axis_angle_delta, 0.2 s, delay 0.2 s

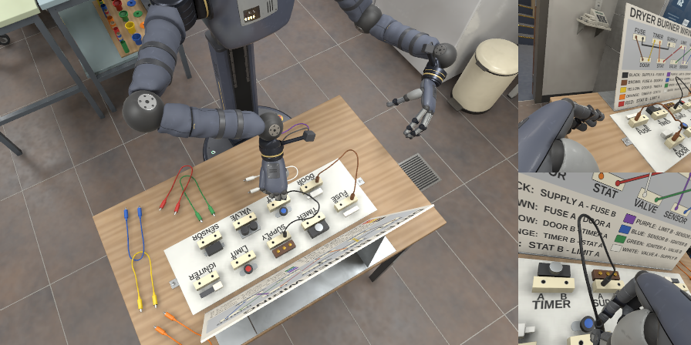R 550 -179 94, 5 14 -99, 83 -55 -3, 0, tips 16 36 125, 16 59 126, 7 44 67, -10 41 60, -22 40 54. L 539 236 140, -15 -79 -59, -96 25 -9, 96, tips 15 12 123, 21 -106 124, 4 -106 125, -13 -107 122, -28 -104 102. Camera 941 -442 1131, -42 20 -89, 51 86 -4

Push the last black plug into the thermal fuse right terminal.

right position: 3.4 4.5 0.5; rotation: 0.82 -0.55 0.16 14.9; gripper: 0.0; thumb: 0.1 0.7 -0.2; index: 0.1 -0.7 -0.2; middle: 0.0 0.0 0.0; ring: 0.0 0.0 0.0; little: 0.1 0.0 -0.1
left position: 0.0 0.0 0.0
